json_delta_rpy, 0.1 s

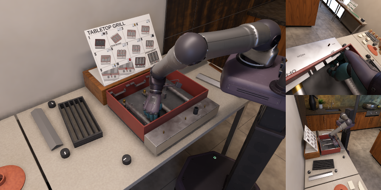R 370 231 62, -11 -4 -99, -14 99 -3, 1, tips 15 34 124, 17 56 126, 7 44 68, -10 42 60, -22 40 54. Base. Camera 57 907 833, 39 -67 -64, -86 -51 1

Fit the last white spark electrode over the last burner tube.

{"arm": {"grip": 0.00, "thumb": {"thumb_x": 0.1, "thumb_y": -1.7, "thumb_z": 0.7}, "index": {"index_x": -0.3, "index_y": 1.7, "index_z": 0.7}}}
